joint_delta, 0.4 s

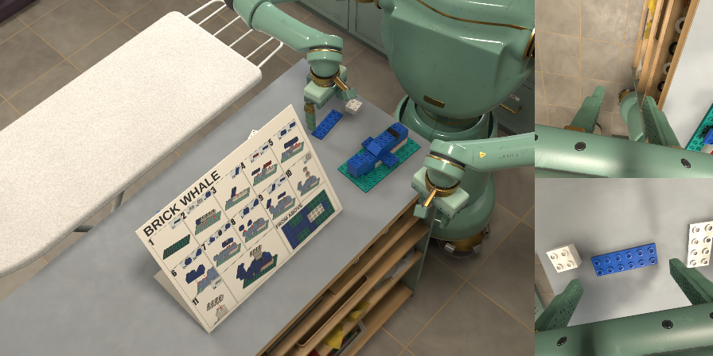R joints 110 53 -90 133 131 -111 32, 402 -192 894, 0 0 -100, 100 -10 0, 110. L joints 124 33 -108 94 136 -99 71, 553 166 915, -1 1 -100, -29 -96 0, 48. Torso joints 199. Base. Camera 1298 337 2179, -42 -36 -83, -54 84 -8

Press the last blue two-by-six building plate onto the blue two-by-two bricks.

R462496493497450515491500 L500500500500500500500500 B500500500
